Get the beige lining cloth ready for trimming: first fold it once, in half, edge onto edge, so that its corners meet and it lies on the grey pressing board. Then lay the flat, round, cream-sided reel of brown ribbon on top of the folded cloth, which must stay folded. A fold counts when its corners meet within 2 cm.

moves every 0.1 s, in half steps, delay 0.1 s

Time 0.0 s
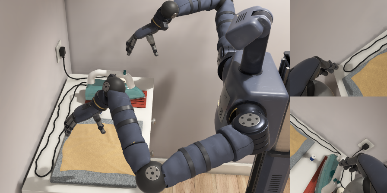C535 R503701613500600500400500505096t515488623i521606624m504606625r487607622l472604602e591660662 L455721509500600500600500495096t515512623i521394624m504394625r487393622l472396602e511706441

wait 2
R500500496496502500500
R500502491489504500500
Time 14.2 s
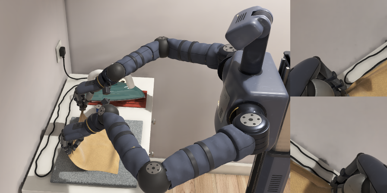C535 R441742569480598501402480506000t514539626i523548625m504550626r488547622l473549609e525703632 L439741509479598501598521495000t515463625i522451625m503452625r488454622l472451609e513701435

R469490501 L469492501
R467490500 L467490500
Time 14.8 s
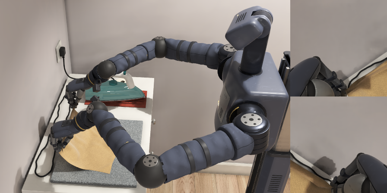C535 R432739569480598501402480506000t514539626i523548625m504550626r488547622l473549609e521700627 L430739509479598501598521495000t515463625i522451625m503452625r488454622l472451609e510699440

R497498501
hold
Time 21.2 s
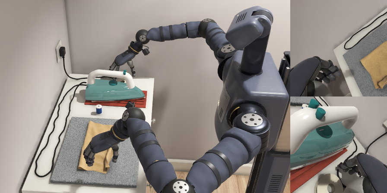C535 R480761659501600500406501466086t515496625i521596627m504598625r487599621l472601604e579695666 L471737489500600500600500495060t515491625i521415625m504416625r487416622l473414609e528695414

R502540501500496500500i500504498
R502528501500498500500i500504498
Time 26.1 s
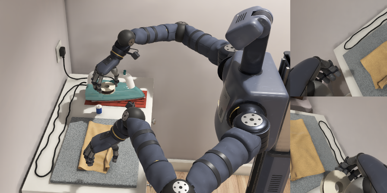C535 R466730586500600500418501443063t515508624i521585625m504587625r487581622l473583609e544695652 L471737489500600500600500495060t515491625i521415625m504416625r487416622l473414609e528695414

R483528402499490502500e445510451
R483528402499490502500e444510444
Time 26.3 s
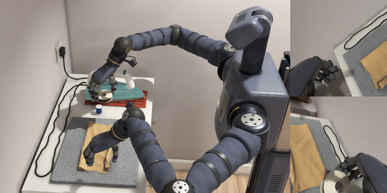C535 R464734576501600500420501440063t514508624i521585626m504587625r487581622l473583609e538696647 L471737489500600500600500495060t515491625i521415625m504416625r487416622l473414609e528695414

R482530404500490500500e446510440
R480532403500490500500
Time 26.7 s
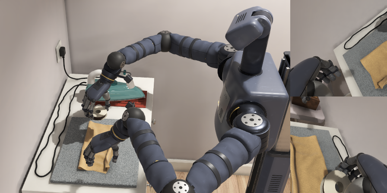C535 R460740555501600500425501434063t514508624i521585626m504587625r487581622l473583609e526698634 L471737489500600500600500495060t515491625i521415625m504416625r487416622l473414609e528695414

R485544421499490502500
R490550440500492500500
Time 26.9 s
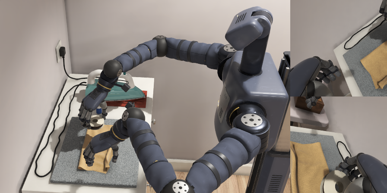C535 R458744545500600500427500431063t514508624i521585626m504587625r487581622l473583609e521701627 L471737489500600500600500495060t515491625i521415625m504416625r487416622l473414609e528695414

R494550469500494500500
R498546490499494502500
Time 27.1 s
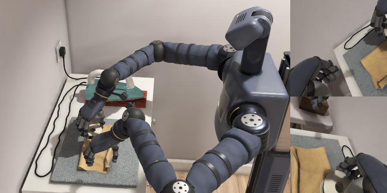C535 R456749538501600500430501429063t514508624i521585626m504587625r487581622l473583609e519704621 L471737489500600500600500495060t515491625i521415625m504416625r487416622l473414609e528695414

R500528500
hold
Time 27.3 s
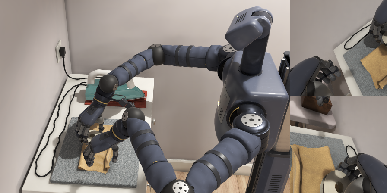C535 R456755537501600500431501427063t514508624i521585626m504587625r487581622l473583609e519706620 L471737489500600500600500495060t515491625i521415625m504416625r487416622l473414609e528695414

hold
hold
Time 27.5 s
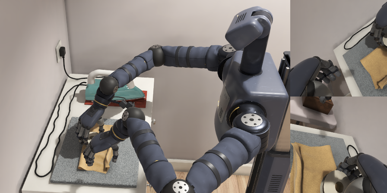C535 R456756537500600500432500427063t514508624i521585626m504587625r487581622l473583609e519707620 L471737490500600500600500495060t515491625i521415625m504416625r487416622l473414609e528695414

hold
R502514501
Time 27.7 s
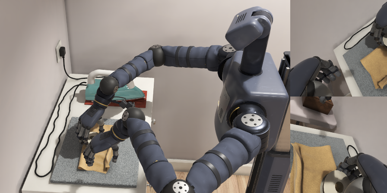C535 R456756537500600500432500427063t514508624i521585626m504587625r487581622l473583609e519707620 L471737489500600500600500495060t515491625i521415625m504416625r487416622l473414609e528695414

R504528500
R504534500e503510499
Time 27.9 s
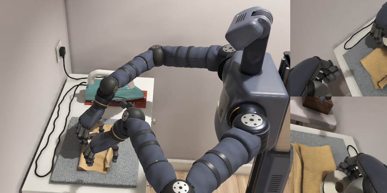C535 R456757537500600500432500427063t514508624i521585626m504587625r487581622l473583609e519708620 L471737489500600500600500495060t515491625i521415625m504416625r487416622l473414609e528695414

R503528499t501515499
R502522501 L500500500
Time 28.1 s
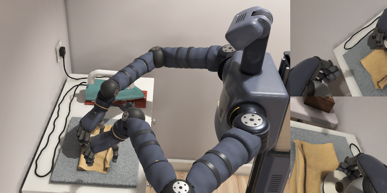C535 R457760537500600500432500427063t514508624i521585626m504587625r487581622l473583609e519709620 L471737489500600500600500495060t515491625i521415625m504416625r487416622l473414609e528695414

R502516501
hold
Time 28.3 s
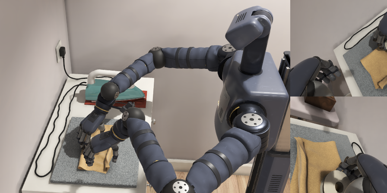C535 R457763536500600500432500427063t514508624i521585626m504587625r487581622l473583609e519710620 L471737489500600500600500495060t515491625i521415625m504416625r487416622l473414609e528695414

R500502500
hold
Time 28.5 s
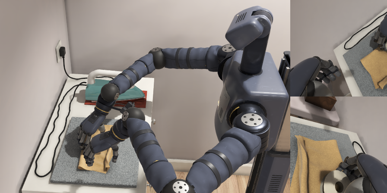C535 R457764537500600500432500427063t514508624i521585626m504587625r487581622l473583609e520710619 L471737489500600500600500495060t515491625i521415625m504416625r487416622l473414609e528695414

hold
Rt501511500i500494500m500496500
Rt500504500i500498500m500499500r500499500
Rt500499500i500501500m500501500r500501500l500501500
Rt500498500i500502500m500502500r500503500l500503500
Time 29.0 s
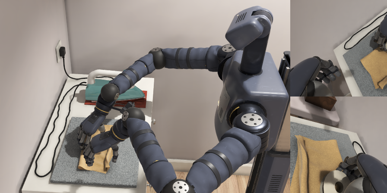C535 R457764537500600500432500427064t515507624i521585626m504587626r487581622l473583609e520710619 L471737489500600500600500495060t515491625i521415625m504416625r487416622l473414609e528695414

Rt500497500i500503500m500504500r500504500l500504500
Rt500496500i500504500m500504500r500505500l501502500
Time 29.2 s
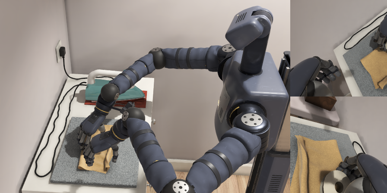C535 R457764537500600500432500427067t515505624i521587626m504588626r487583622l472585609e520710619 L471737489500600500600500495060t515491625i521415625m504416625r487416622l473414609e528695414

Rt500494500i500507500m500506500r500511500l500509498
Rm500504500l500508498
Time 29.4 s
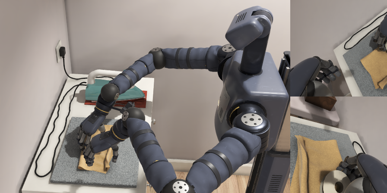C535 R457764537500600500432500427072t515503624i522589626m504591626r487586622l473586609e520710619 L471737489500600500600500495060t515491625i521415625m504416625r487416622l473414609e528695414

Rl500506499
hold
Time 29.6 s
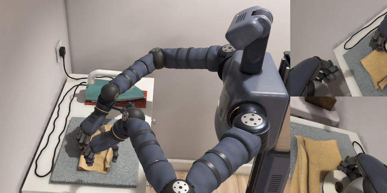C535 R457764537500600500432500427079t515500624i522594626m504594626r487594622l472593607e520710619 L471737489500600500600500495060t515491625i521415625m504416625r487416622l473414609e528695414

R500498500t500495500i499505500m500505500r500505500l500505498
R502486501t500494500i499506500m500506500r500507500l500506497
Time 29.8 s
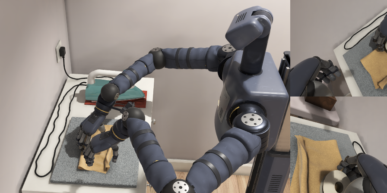C535 R457764537500600500432500427080t515499624i522594626m504594626r487594622l473594607e520710619 L471737489500600500600500495060t515491625i521415625m504416625r487416622l473414609e528695414

R502470501
R504452506i500502500
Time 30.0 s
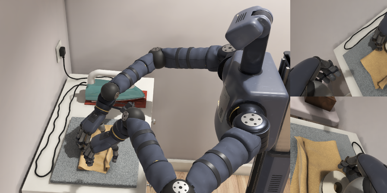C535 R457762537500600500432500427090t515494624i521599626m504599626r487600622l473598606e520710620 L471737489500600500600500495060t515491625i521415625m504416625r487416622l473414609e528695414

R508440512500502500500
R514434522501512498500l499503499
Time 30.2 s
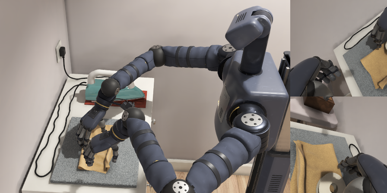C535 R457756537500600500432500427092t515493624i521600626m504600626r487601622l473598606e519708621 L471737489500600500600500495060t515491625i521415625m504416625r487416622l473414609e528695414

R520434529501522498500
R524438539500528500500e517464541
